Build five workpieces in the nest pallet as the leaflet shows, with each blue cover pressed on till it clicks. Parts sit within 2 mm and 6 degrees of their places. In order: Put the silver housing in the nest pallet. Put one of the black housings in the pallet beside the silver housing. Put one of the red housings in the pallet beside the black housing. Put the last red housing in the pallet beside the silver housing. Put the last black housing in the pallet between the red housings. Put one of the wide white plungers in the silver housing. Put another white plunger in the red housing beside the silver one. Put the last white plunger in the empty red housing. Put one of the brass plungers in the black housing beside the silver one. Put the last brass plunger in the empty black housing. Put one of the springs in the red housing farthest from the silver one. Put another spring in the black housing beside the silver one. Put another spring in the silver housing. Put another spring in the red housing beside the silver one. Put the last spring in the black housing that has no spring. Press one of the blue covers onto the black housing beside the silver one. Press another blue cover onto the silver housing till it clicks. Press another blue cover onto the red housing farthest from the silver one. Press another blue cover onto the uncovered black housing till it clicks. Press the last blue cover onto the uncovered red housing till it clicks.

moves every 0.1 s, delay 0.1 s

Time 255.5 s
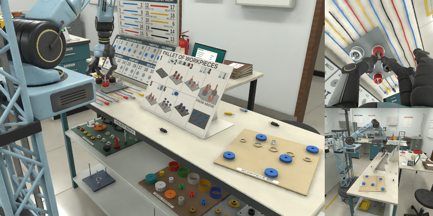C524 R423621637493600499401493487008t500483676i530600674m500515678r470600674e455475555

R500504500
R500504499
R501505499
R500505500
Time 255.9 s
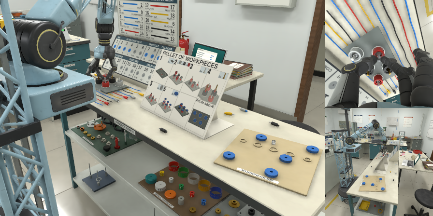C524 R423623637493600499401493487008t500483676i530600674m500515678r470600674e455477556

R500504500
R500503500
R500502499
R500502500
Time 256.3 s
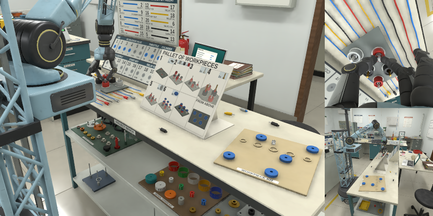C524 R423625637494600499401493487008t500483676i530600674m500515678r470600674e455478557

hold
hold
hold
hold
